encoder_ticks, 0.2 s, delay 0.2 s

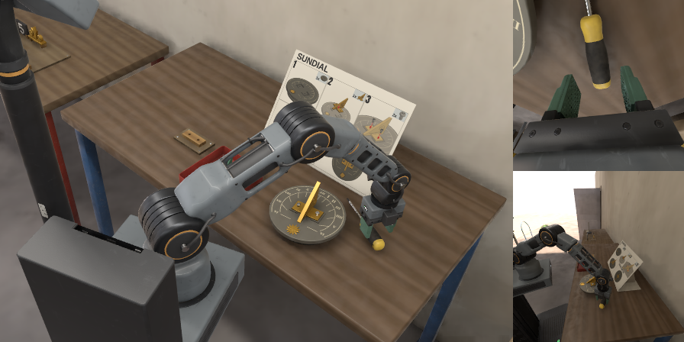R joints 41 56 79 0 45 -83, 470 -355 901, 0 1 -100, 66 -75 -1, 56. Torso joints 595. Base. Camera -570 -413 1982, 69 27 -67, 39 -92 3
2514,2690,2943,2053,2561,1106,56,595,0,0,2048

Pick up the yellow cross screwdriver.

2515,2734,2926,2053,2534,1122,56,595,0,0,2048
